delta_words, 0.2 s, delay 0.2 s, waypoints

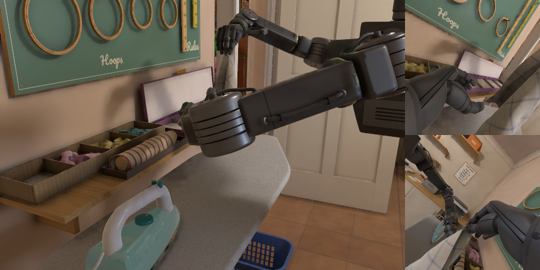R 80 82 1093, -24 82 -51, -35 -57 -74, 0, tips 12 38 105, 18 43 106, 5 40 106, -10 38 103, -23 40 92. L 0 257 1040, 53 31 79, 80 13 -59, 39, tips 13 -14 105, 18 -65 105, 3 -65 105, -11 -66 103, -23 -67 91. Base. Camera 1366, 0 30 95, 100 0 0

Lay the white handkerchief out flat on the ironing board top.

R right 0 tipaway 0t505531484i498481491m499490494r500500500l500500500 L right 20 down 6 away 43 tipaway 1 tipright 1 close 2t500500500i500500500m500501500r500501500l500501500
